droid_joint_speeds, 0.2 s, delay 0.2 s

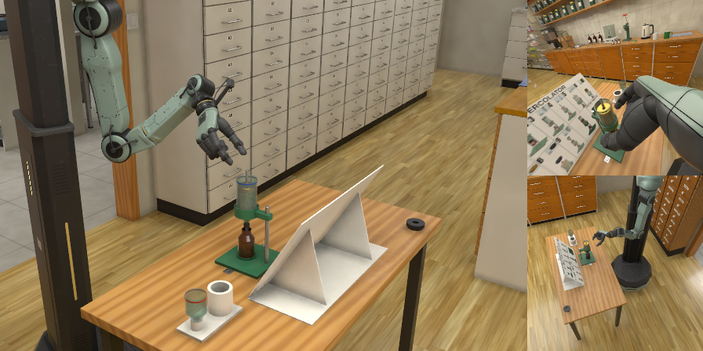R joints 43 0 134 -47 -95 99, 299 -427 290, 38 -60 -70, -84 -54 0, 42, tips 20 14 149, 19 98 150, 8 52 89, -13 48 79. Torso joints 706. Base. Camera -514 -1782 884, 52 77 -38, 83 -55 2

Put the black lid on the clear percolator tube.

[-0.04, 0.00, 0.00, -0.04, -0.01, 0.03, 0.64, 0.000, 0.000, 0.000, 0.000, 0.000, 0.000, 0.000, 0.000, 0.000, 0.000, 0.000, 0.000, 0.000, 0.000, 0.000, 0.00]
